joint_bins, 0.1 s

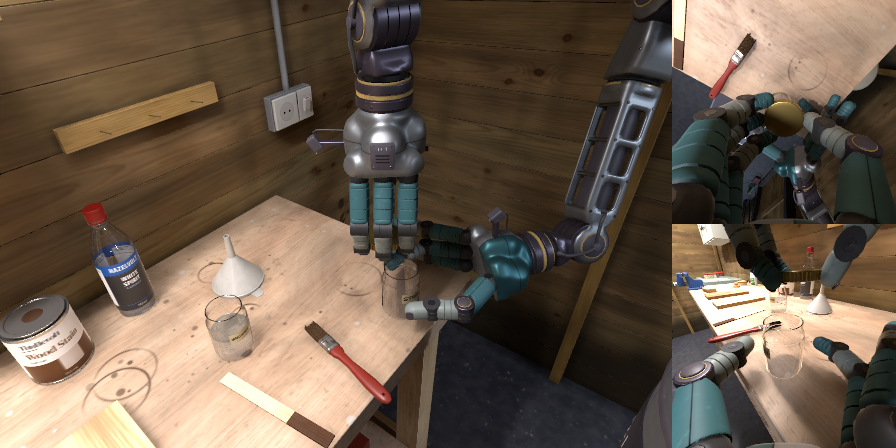R joints 53 69 4 119 85 64 -112, 545 -146 58, 64 76 -11, 77 -64 0, 104, tips 0 -67 232, 37 161 210, 0 65 235, -37 160 211. L joints -49 53 -26 103 6 38 148, 585 -129 172, 0 0 -100, 54 -84 0, 64, tips 0 47 231, 37 -29 235, 0 -45 234, -37 -24 234. Torso joints 242. Camera 244 362 604, 56 -60 -56, -76 -65 -7

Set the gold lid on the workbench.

128 128 128 128 128 128 128 133 128 128 128 128 129 127 128 128 128 128 128 128 130 129 129 124 126 130 122 62 128 128 128 128 128 128 128 128 128 128 128 128 128
